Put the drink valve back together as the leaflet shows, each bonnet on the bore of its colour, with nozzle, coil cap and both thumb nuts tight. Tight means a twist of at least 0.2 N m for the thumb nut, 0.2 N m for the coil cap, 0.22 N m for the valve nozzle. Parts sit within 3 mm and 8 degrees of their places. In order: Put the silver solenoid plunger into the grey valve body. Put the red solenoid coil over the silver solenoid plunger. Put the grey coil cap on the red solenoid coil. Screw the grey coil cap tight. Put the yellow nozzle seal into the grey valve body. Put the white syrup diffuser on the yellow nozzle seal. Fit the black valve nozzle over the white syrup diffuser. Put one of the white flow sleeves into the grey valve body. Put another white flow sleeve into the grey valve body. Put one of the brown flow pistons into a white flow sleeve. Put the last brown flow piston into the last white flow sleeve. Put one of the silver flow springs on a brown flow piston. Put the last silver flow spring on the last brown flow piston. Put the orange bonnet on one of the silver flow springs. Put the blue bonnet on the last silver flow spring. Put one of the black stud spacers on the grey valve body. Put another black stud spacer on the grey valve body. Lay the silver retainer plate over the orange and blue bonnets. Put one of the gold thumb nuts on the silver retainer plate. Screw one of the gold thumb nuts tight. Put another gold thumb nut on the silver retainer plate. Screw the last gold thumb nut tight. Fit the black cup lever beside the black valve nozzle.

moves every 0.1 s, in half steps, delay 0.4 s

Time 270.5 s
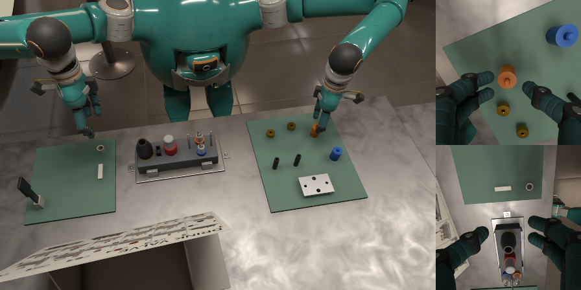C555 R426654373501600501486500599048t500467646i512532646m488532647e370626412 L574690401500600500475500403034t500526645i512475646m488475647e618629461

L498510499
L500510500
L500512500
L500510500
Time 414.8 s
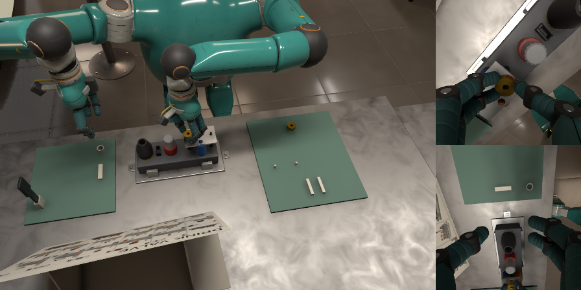C555 R426654373501600501486500599048t500467646i512532646m488532647e370627411 L480674381501600500428500569016t500515645i512482646m488483646e550625404

L502498501500528500500
L502498501500528500500
L502498501500526500500
L502498501500526500500
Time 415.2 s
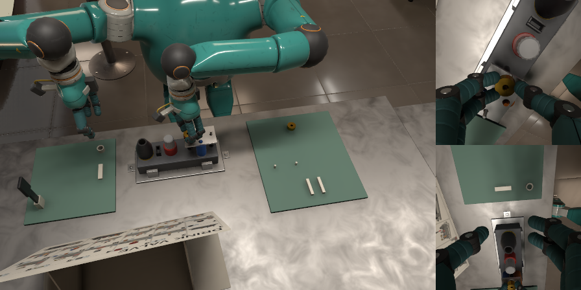C555 R426655373501600501486499599048t500467646i512532646m488532647e370627411 L480674381500600500443500582016t500515645i512482646m488483646e551625404

L502498501500528500500
L501498502500528500500
L502498501500528500500
L502498501500528500500
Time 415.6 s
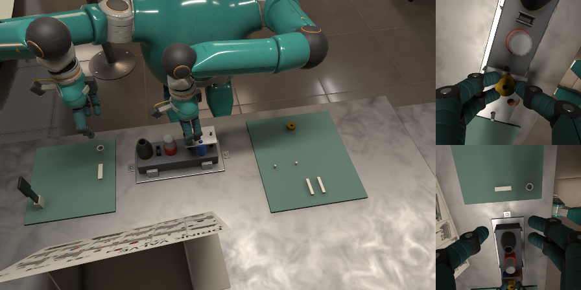C555 R426654373501600500486500599048t500467646i512532646m488532647e370627411 L481674381500600500461500592016t500515645i512482646m488483646e551626404

L502498501500526500500
L502498501500526500500
L502498501500528500500
L502498501500528500500
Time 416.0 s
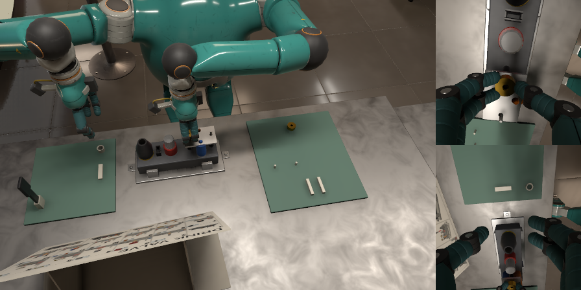C555 R426654373501600501486500599048t500467646i512532646m488532647e370627411 L481674381500600500479500598016t500515645i512482646m488483646e551627404

L500498500500522500500
L500498500500514500500
L500498500500510500500
L500498500500510500500
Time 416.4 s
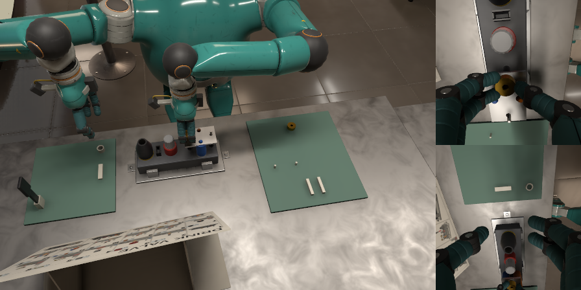C555 R426654373501600501486500599048t500467646i512532646m488532647e370627411 L481674381500600499499501600016t500515645i512482646m488483646e551628404

L500498500500510500500
L502498501500508500500
L500498500500508500500
L500498500500508500500
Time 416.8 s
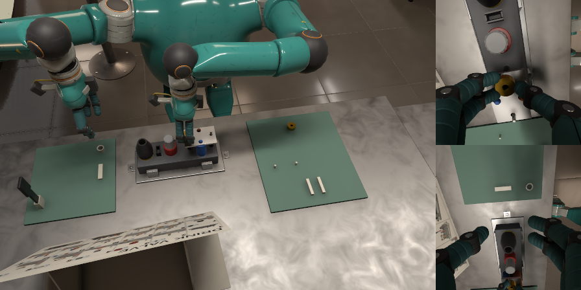C555 R426654373501600501486500599048t500467646i512532646m488532647e370627411 L481674381500600499511501599016t500515645i512482646m488483646e551629403

L500498500500508500500
L500498500500508500500
L500498500500508500500
L499498502500508500500
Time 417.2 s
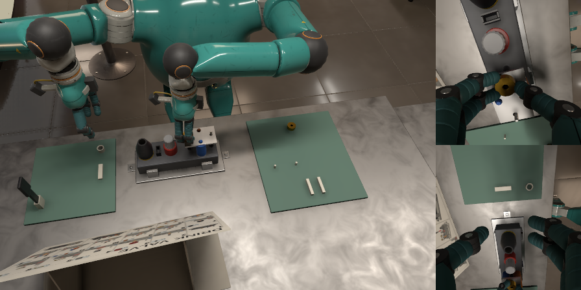C555 R426654373501600501486500599048t500467646i512532646m488532647e370627411 L481674381500600499516501599016t500516645i512482646m488483646e551629403

hold
L500498500500504500500t500483493i500516494m500514495
hold
L499498502500504500500
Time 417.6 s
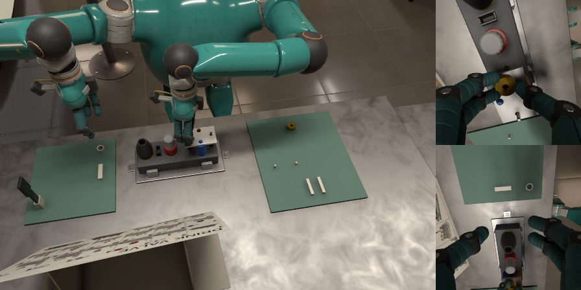C555 R426654373501600501486500599048t500467646i512532646m488532647e370627411 L481674381500600499522501598016t500515645i512482646m488484646e551629403

hold
hold
L499498502500502500500
hold
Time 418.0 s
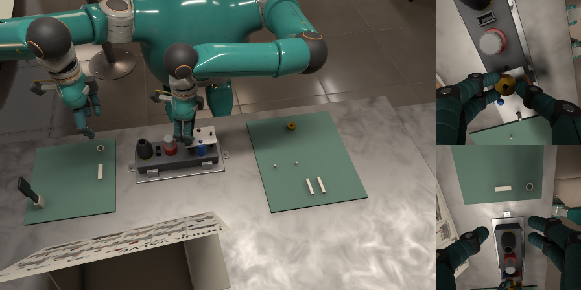C555 R426654373501600501486500599048t500467646i512532646m488532647e370627411 L481674381500600499524501597016t500516645i512482646m488484646e551629403

hold
L500498500500506500500t500480490i500518492m500516493
L500498500500510500500t500478489i500520492m500518493
L499498502500510500500i500520491
L499498502500510500500t500477489
L499498502500510500500i500521491m500517493
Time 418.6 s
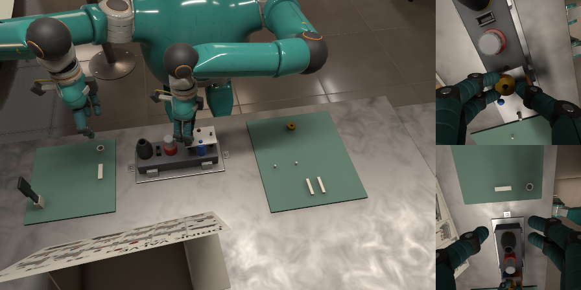C555 R426654373501600501486500599048t500467646i512532646m488532647e370627411 L481674381500600499526501597016t500516645i512482646m488484646e551629403

L498498501500512500500
L498498501500512500500
L498498501502510501500
L498498501502510501500
